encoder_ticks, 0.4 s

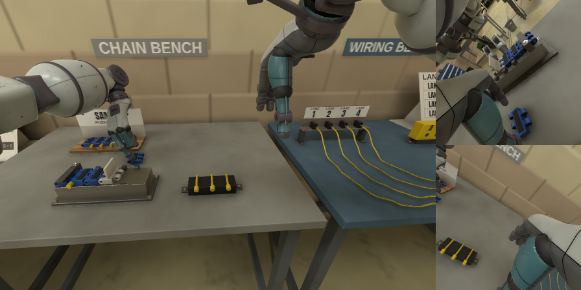R joints 144 49 -75 124 80 -97 72, 639 -124 1114, 0 0 -100, 100 0 0, 119, tips 21 -14 152, 30 130 154, 6 130 155. L joints 135 27 -108 40 134 -115 -157, 873 289 902, 6 -27 -96, 98 20 1, 44, tips 22 -14 153, 22 -102 155, 9 -55 92. Torso joints 275. Base. Camera 269 -3 1250, 87 -2 -49, -3 -100 0
3691,2610,1195,3456,2959,943,2870,119,21,-14,152,30,130,154,6,130,155,3583,2359,819,2502,3572,738,256,44,22,-14,153,22,-102,155,9,-55,92,275,0,0,2048

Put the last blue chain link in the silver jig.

3691,2610,1194,3456,2959,943,2869,119,21,-14,152,30,130,154,6,130,155,3568,2362,825,2510,3561,750,250,44,21,-14,153,22,-102,155,9,-55,92,275,0,0,2048
